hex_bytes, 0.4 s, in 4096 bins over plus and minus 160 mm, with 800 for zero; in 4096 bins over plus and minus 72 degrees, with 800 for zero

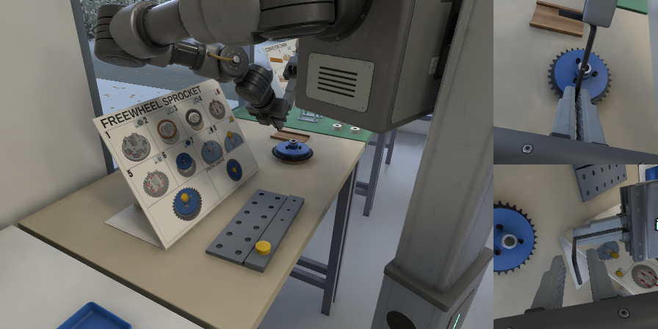R 126 284 987, -36 71 -60, -37 -71 -61, 25. L 93 339 928, 37 71 60, 86 0 -52, 4. Base. Camera 1358, 0 45 89, 100 0 0

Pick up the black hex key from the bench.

80A8059847F3804805C50800800800800800800FFF800800800
